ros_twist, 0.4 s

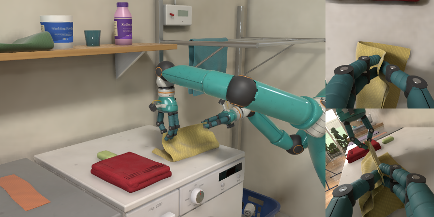R 466 319 930, 24 95 -18, 91 -28 -31, 0, tips 0 -6 146, 12 6 147, -12 7 148. L 477 532 937, -2 -1 -100, 100 -2 -2, 0, tips 0 7 147, 12 -6 148, -12 -6 148. Camera -363 1394 1317, 69 -69 -23, -71 -71 0

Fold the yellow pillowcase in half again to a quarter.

right_twist: {linear: {x: 0.053, y: -0.002, z: -0.046}, angular: {x: -0.06, y: 0.03, z: -0.04}}
right_gripper: {position: 0.000}
right_thumb: {thumb_x: 0.000, thumb_y: 0.000, thumb_z: 0.000}
right_index: {index_x: 0.000, index_y: 0.000, index_z: 0.000}
right_middle: {middle_x: 0.000, middle_y: 0.000, middle_z: 0.000}
left_twist: {linear: {x: 0.060, y: -0.004, z: -0.048}, angular: {x: 0.01, y: 0.16, z: -0.08}}
left_gripper: {position: 0.000}
left_thumb: {thumb_x: 0.000, thumb_y: 0.000, thumb_z: 0.000}
left_index: {index_x: 0.000, index_y: 0.000, index_z: 0.000}
left_middle: {middle_x: 0.000, middle_y: 0.000, middle_z: 0.000}
